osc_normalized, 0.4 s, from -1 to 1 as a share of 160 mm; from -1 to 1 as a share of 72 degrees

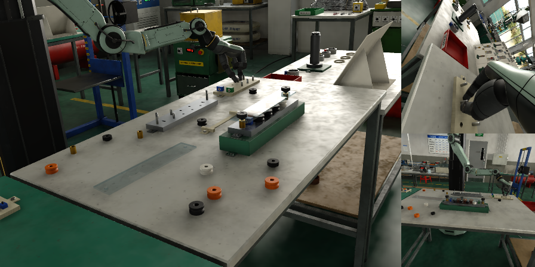R 401 664 32, 36 -2 -93, 34 93 11, 0, tips 19 43 148, 22 66 150, 8 52 80, -13 49 71. Base. Camera 1359 -639 435, -63 69 -37, 75 65 -6

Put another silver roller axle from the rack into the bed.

[0.000, 0.002, 0.079, 0.000, 0.000, 0.000, 1.00, 0.006, 0.000, -0.001, 0.000, 0.000, 0.000, 0.000, 0.007, -0.010, 0.000, 0.000, 0.000, 0.000, 0.000, 0.000]
